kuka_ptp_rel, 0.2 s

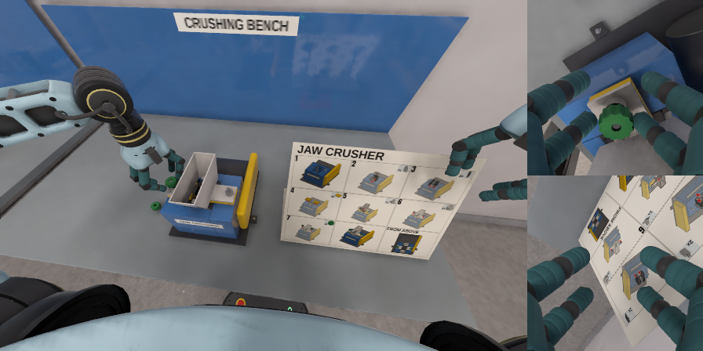R joints 144 81 -109 121 116 -115 15, 331 -332 314, 0 -1 -100, 87 49 0, 36, tips 19 -26 131, 19 26 131, -19 26 131, -19 -26 131. L joints -39 107 47 127 -75 87 17, 374 281 183, 0 0 -100, 85 -53 0, 37, tips 19 27 131, 19 -26 131, -19 -23 130, -19 22 130. Torso joints 635. Camera 127 6 547, 60 5 -80, 9 -100 0

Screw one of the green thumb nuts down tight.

R: PTP_REL {A1 -0.09, A2 -0.12, A3 -0.06, A4 -0.13, A5 -0.06, A6 0.09, A7 -0.07}
R: GRIP(36.8)
L: PTP_REL {A1 2.05, A2 -1.07, A3 -1.66, A4 1.08, A5 -0.13, A6 0.44, A7 16.36}
L: GRIP(39.2)
L: SET_middle({middle_x 0.0, middle_y -2.6, middle_z 1.7})
L: SET_ring({ring_x 0.0, ring_y 1.8, ring_z 0.1})
